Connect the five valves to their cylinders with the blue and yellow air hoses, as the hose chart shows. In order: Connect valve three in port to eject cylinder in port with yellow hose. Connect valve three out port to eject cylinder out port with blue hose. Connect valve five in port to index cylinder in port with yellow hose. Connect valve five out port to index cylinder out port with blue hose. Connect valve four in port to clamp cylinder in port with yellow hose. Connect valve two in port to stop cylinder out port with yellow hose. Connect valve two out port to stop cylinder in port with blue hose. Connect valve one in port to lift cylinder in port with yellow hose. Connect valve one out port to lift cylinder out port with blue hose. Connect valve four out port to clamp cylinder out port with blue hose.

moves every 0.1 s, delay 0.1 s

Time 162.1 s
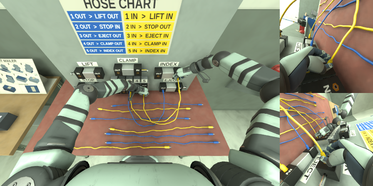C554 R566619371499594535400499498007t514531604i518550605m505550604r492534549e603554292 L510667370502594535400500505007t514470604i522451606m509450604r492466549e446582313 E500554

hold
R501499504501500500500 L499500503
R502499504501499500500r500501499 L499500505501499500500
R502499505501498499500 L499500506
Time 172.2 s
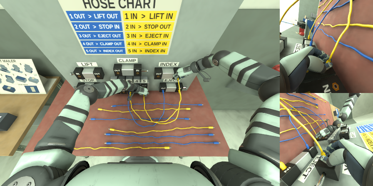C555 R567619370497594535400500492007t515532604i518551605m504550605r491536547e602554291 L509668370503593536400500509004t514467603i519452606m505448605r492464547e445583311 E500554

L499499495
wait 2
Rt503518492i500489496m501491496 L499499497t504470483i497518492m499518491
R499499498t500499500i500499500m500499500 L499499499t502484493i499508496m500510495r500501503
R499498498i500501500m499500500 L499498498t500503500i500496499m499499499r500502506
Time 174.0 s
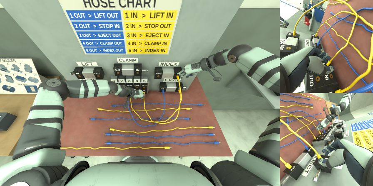C554 R572607363500594534400498505021t513523604i519556606m505556605r492534555e610548281 L498653352497595532402504479021t512478605i520444605m505444605r492466555e421571308 E500554

R511496496499510501500 L479490480497483498500
R511499497499512502500 L479491482497483498500
R512500497498514502500 L479492485498482497500
R513502496498515502500 L480494487498482497500
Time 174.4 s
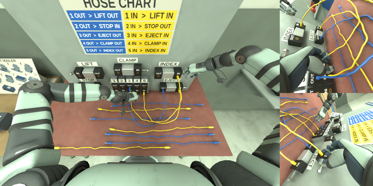C554 R578605362503595532402496521021t513523604i520556606m505556605r492534556e614549277 L489649344492596527412506454021t512478605i520444605m505444605r492466555e411568303 E500554

R512505496498516502500 L482496489498483498500e491501494
R512507496498517502500 L484497492498484498500
R512509496498518502500e508511491 L485498495498486498500
R513511496498518502500 L486499497499487498500
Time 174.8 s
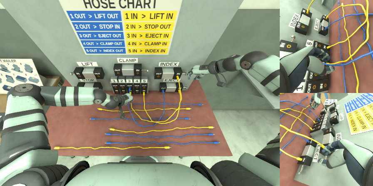C554 R584609360508596527412494548021t513523604i520556606m505556605r492533556e619554271 L480647339490597521429508430021t512478605i520444605m505444605r492466555e405568300 E500554

R514512496498518502500 L487500498499487498500
R514513496498518502500 L487501499498488498500
R515516495498517503500 L486501500498487499500
R517519495498518503500 L483502502498486499500
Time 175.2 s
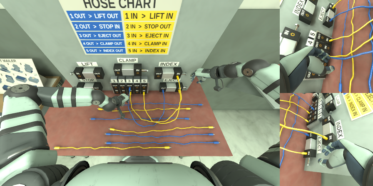C554 R590614359510597521427493568021t513523604i520556606m505556605r492533556e621557268 L475647339489598517442508419021t512478605i520444605m505444605r492466555e404568299 E500554

R519521495498518502500 L483503503498485498500
R521525494498517502500 L481505505499484497500
R522528494498517502500 L481506507499484498500
R524530494498518502500 L481506507498484498500e502506500
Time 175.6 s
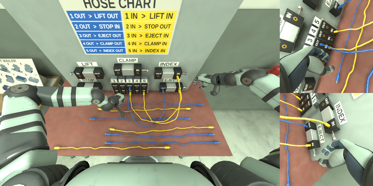C554 R600625357511598514451493587021t513523604i520556606m505556605r492533556e623562264 L467649341489599511466507406021t512478605i520444605m505444605r492466555e404568299 E500554

R525531494498518502500 L482506508498485498500
R525532494498517502500 L482507508498487498500
R525533493498517502500 L483508507498487498500
R524533493498518502500 L481510508499486498500
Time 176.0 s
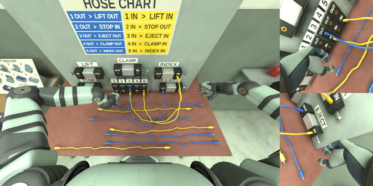C554 R612640354511599507476495597021t513523604i520556606m505556605r492533556e624566263 L459653345490599505488504401021t512478605i520444605m505444605r492466555e404571299 E500554

R524535494498517502500 L481512509499486498500
R520537495498514502500 L483517508499487498500
R515537496499511501500e494515512 L488521506499490499500
R507530497500506500500e494515512 L493521503499495500500
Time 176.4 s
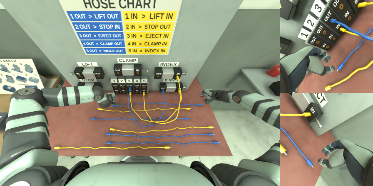C554 R621655352508600502498498600021t513523604i520556606m505556605r492533556e622569266 L452658348492600502506502400021t512478605i520444605m505444605r492466555e405573300 E500554

R502521498500502500500e495511509 L497519500e503512501
R499510498 L499511498
hold
R498498499
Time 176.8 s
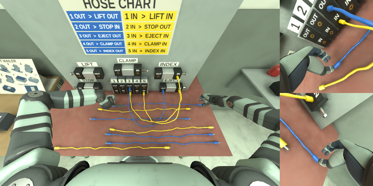C554 R623665351508600501504499600021t513523604i520556606m505556605r492533556e621574269 L451666349491600500511501401021t512478605i520444605m505444605r492466555e406578300 E500554

hold
hold
hold
L500500500
R499499500
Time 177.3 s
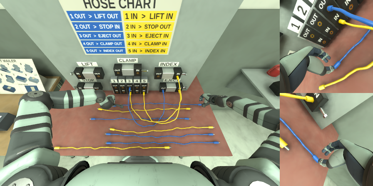C554 R623665351508600501504498600021t513523604i520556606m505556605r492533556e621574269 L451666349491600500511501401021t512478605i520444605m505444605r492466555e406578300 E500554

hold
hold
hold
R500506499501500500500 L501507499
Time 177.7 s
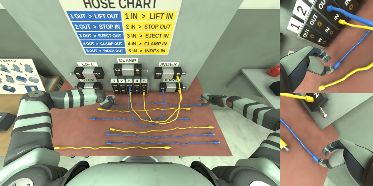C554 R623665352508600501504498600021t513523604i520556606m505556605r492533556e621574270 L451666349491600500511501401021t512478605i520444605m505444605r492466555e406578300 E500554

R500515498502501500500 L502515499
R500520498502501500500 L501519499
R500519499 L501519499
R499515499 L500516499
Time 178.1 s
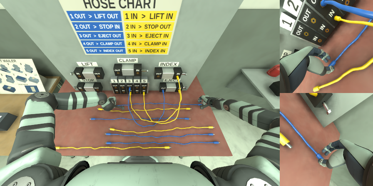C554 R623673351508600503505496600021t513523604i520556606m505556605r492533556e619578272 L452674349491600500511501401021t512478605i520444605m505444605r492466555e409582301 E500554

R499512499 L499512499
R499508498 L498508498
Lt501500500
R500508499t501499501
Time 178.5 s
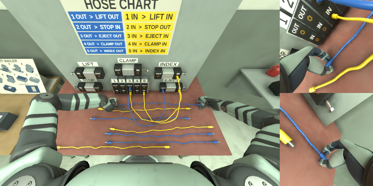C554 R623675354508600504505495600020t512523604i520556606m505556605r492533556e618580276 L452676351492600501511502401020t512476604i520444605m505444605r492466555e410583303 E500554

hold
Ri500497500m500498500 Li500501500m500502500
Rt501503501i500494500m500495500 L499508499501500500500t501497501i500504500m500505500
Ri500493500m500495500
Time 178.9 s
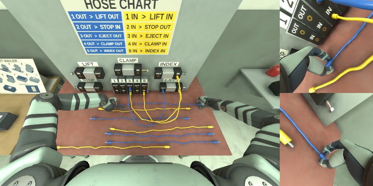C554 R623674354508600504505496600019t512523604i520554606m505555605r492533556e618580276 L453676351492600501511502401020t512477604i520445605m505445605r492466555e410583303 E500554

Rt501505500i500493500m500495500 Li500504500m500505500
Rt501506500i500493500m500495500 L498508500500500501500t501495500i500504500m500505500
Rt501504500i500496500m500495500 Lt501495500i500504500m500505500
Rt501502500i499499499m500494500 L498508500t501494500i500504500m500505500
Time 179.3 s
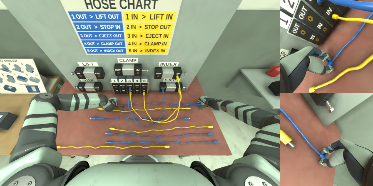C554 R623674354508600504505496600011t511524605i521547607m505549606r492533556e618580276 L453676351493600502511502401013t512476605i520450605m505451606r492466555e410583303 E500554

R501505499t502506498i499494498m500498499 L498505500t501499499i500505500m500500499
R500501498500500499500t502513496i498492497m500496497r500500498 L498500500t501499499i500505500m500499499
R499494498500500496500t502518495i498489497m500494496 L500494500500500504500t501493498i500501499m500504498
R498488498500500494500t503520494i497490496r500500497 L502488499500500506500t501485497i499502498m500507498r500500499
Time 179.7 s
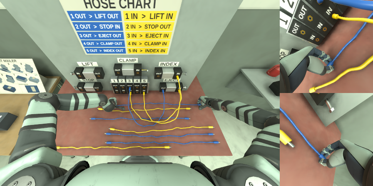C554 R623674352509600503505496600009t512524605i521546606m505547605r492534555e618579274 L452675350491600501511502401011t512477605i520454606m505452605r492466555e410582302 E500554

R498489498501500496500m499493497 L502489498501500504500t502482495i498505497m499508497r500500497
R499494497t503518494r500500498 L500494497501500502500
Rr500500498 L499498498t501485495i498507497m499509496r500500498e500504499
Li499508497r500500498e499503499
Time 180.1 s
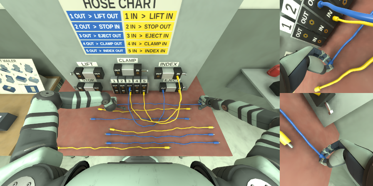C554 R623671351514599504504496600009t511525605i520546606m505547605r492534552e619577272 L453672349486599502510503401008t513473604i519452605m505453605r492466552e411582303 E500554

Ri498489496r500500498 Lr500500498
R499499500
Rr500500498 Lt501484495r500500498
Lr500500498
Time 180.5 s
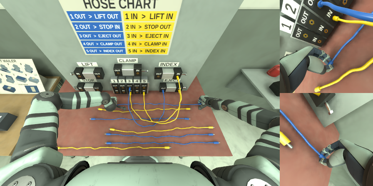C554 R623671351514599504504496600008t511525605i521545606m505547605r492534550e619577272 L452672349486599501510503401008t513473605i520453605m505453606r492466550e411582302 E500554

R499500498
R501505499500500503500r500501499 Lm499509495r500499498
R502509499500500506500
R500508499
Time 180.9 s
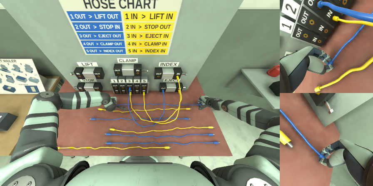C554 R623673351511599504505496600008t511525605i521545606m505547605r492534548e619577272 L453672349486599501510503401008t513473605i520453605m505453605r492466548e411582302 E500554

R499506499
Rr500501499 Lt500483494m500509496r499499500
hold
hold
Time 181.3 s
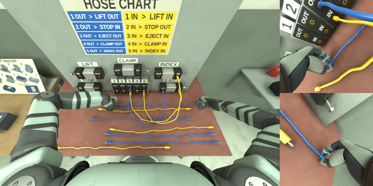C554 R623674352508600504505495600008t511525605i521545606m505547605r492535547e619579274 L453672350486599501510503401008t512474605i520453605m505453605r491465547e412582303 E500554

hold
R499498498t502509498i498495498m500497498
R500494498499500500500t500501500i500501500m500499500
R500489499t500499500m500501500
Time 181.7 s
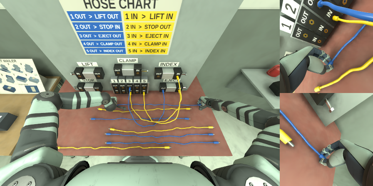C554 R623674351508600503505496600010t511524605i521546606m505547605r492535547e619578273 L452672349486599501510503401008t512473605i520453605m505453605r491464547e411582302 E500554

R499487499
R499487499499500500500t500500499i500501500m500501500
R500488498t500499500m500501500
R500488499t500496500i500505500m500505500r500500501
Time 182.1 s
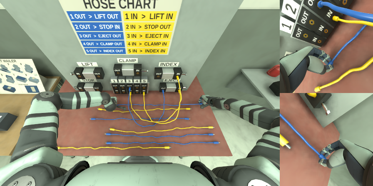C554 R623669352508600502505497600013t511523605i522547606m505549606r492535547e620576272 L453672349486599501510503401008t512473605i520453605m505453605r491464547e411582302 E500554

R499489499499500500500t501495500i499510499m500507500r500499504
R499493499t501498500i499509499r500499504
Rt501501500r500499505
Rt501503500i499501500r500499504
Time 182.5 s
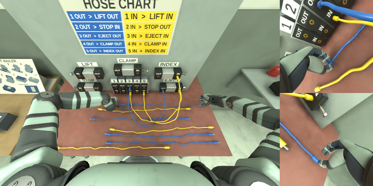C554 R623666351508600501505499600024t512520605i521556605m505555606r492534552e620574270 L452672349486599501510503401008t512473605i520453605m505453605r491464547e411582302 E500554

Rt501503500r500499504
R499500498r500500502
R499506497501499500500
R500513495502498500500e499510500
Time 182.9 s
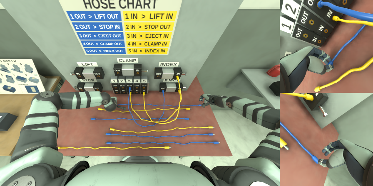C554 R623666351508600501505498600021t512522605i520556605m505556606r492534555e620574270 L452672349486599501510503401008t512473605i520453605m505453605r491464547e411582302 E500554

R500516496 Lt500484495m500510495r500499499
R500517497501499500500
R499515498
R498511499
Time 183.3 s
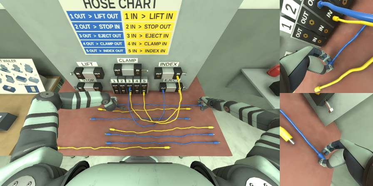C554 R624674350508600503503497600021t512522605i520556605m505556606r492534555e620578271 L452672349486599501510503401008t512474605i520453605m506453605r491464547e411582302 E500554

hold
R499507498
hold
Rt503501500
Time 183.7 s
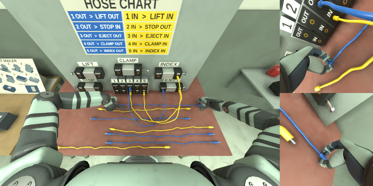C554 R624674351508600504503496600022t511522604i520556605m505556606r492534555e619579273 L453672350486599502510503401008t512474605i520453605m506453605r491464546e412582303 E500554

hold
R500506498498500500500
R500506498497500500500t504502501
R500506498t504502500
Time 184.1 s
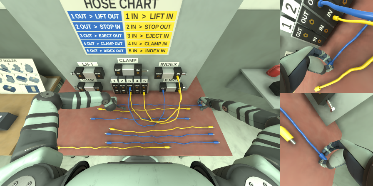C554 R624674351508600502503498600022t511521604i520555605m505556606r492534555e619579274 L453672350486599501510503401008t512474605i520453605m506453605r491464546e412582303 E500554

Rt505503500
Ri500501500
Lt502483494i498506498m498511494
Rt503504500i500499501m500497500
R500507497501500500500t502506500i500496500m500494499
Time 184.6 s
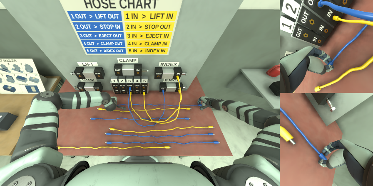C554 R624674351508600501502499600021t511522605i520556605m505556606r492534555e619579274 L453672350486599501510503401008t512474605i520453605m506453605r491464546e412582303 E500554

R500507497503500500500i500495500
Rt501507500i500494500m500495500
Rt501507500i500495500m500496500
Rt501507500i500495500m500495500
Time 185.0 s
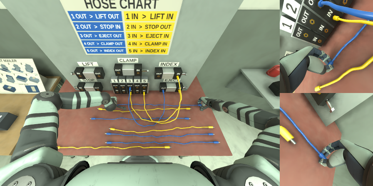C554 R624674351508600504503496600014t511524605i520551605m505550605r492534555e620579274 L453672350486599502510503401008t512474605i520453605m506454605r491464546e412582304 E500554

Rt502504499i500494500m500500499
R501504498t502508498i500498499m500498499
R501500498500499499500t503515496i499496498m500496498r500500499
R499493498501500496500t503520494i498493496m500493497r500500497
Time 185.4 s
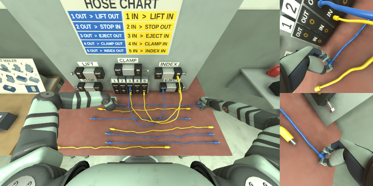C554 R624674351508600503503497600011t511524605i520547606m505548605r492534555e620579273 L453672350486599501510503401008t512474605i520453605m506454605r491464546e412582303 E500554

R497487498501500494500m499492497
R497489498i498491496m499492496r500500498
Rr500500498 Lt500484495
Ri498492497r500500498
